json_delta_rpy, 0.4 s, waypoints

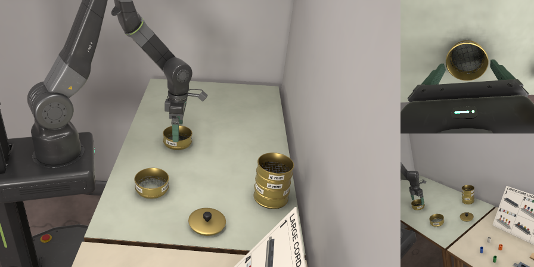R 470 56 57, -1 0 -100, -29 -96 0, 110. Base. Camera 245 -1250 878, 19 82 -53, 98 -21 3

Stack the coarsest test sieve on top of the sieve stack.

{"arm": {"position": {"x": -0.4, "y": -0.6, "z": -26.5}, "rotation": {"roll": 0.1, "pitch": 0.0, "yaw": 0.0}}, "base": {"forward": 0.1, "left": 0.0, "turn_left": 0.0}}
